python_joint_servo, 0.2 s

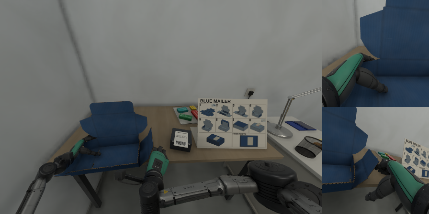R joints 65 26 -94 118 -10 -101 121, 471 -3 825, 51 15 -85, 79 -46 40, 86, tips 15 -4 125, 21 97 125, 4 97 125, -13 98 122, -27 95 107. L joints 16 17 13 84 69 -37 -13, 619 309 781, 49 -58 -65, -87 -32 -37, 91, tips 23 4 125, 20 -102 126, 4 -102 125, -12 -103 122, -27 -100 105. Torso joints 215. Base. Camera 164 -10 1290, 86 -9 -50, -9 -100 1
right.servo_j([1.127, 0.461, -1.647, 2.058, -0.169, -1.766, 2.109])
right.gripper.move(0.086)
right.move_thumb(0.015, -0.004, 0.125)
right.move_index(0.021, 0.097, 0.125)
right.move_middle(0.004, 0.097, 0.125)
right.move_ring(-0.013, 0.098, 0.122)
right.move_little(-0.027, 0.095, 0.107)
left.servo_j([0.275, 0.299, 0.226, 1.469, 1.202, -0.651, -0.229])
left.gripper.move(0.091)
left.move_thumb(0.023, 0.004, 0.125)
left.move_index(0.020, -0.102, 0.126)
left.move_middle(0.004, -0.102, 0.125)
left.move_ring(-0.012, -0.103, 0.122)
left.move_little(-0.027, -0.100, 0.105)
torso.move(0.215)
base.move(0.000, 0.000, 0.000)

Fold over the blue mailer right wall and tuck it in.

right.servo_j([1.129, 0.458, -1.645, 2.055, -0.167, -1.766, 2.106])
right.move_index(0.021, 0.096, 0.125)
right.move_little(-0.028, 0.097, 0.106)
left.servo_j([0.269, 0.296, 0.225, 1.449, 1.230, -0.643, -0.291])
left.gripper.move(0.096)
left.move_thumb(0.014, 0.011, 0.123)
left.move_index(0.021, -0.104, 0.125)
left.move_little(-0.028, -0.101, 0.104)
base.move(0.000, 0.000, 0.001)
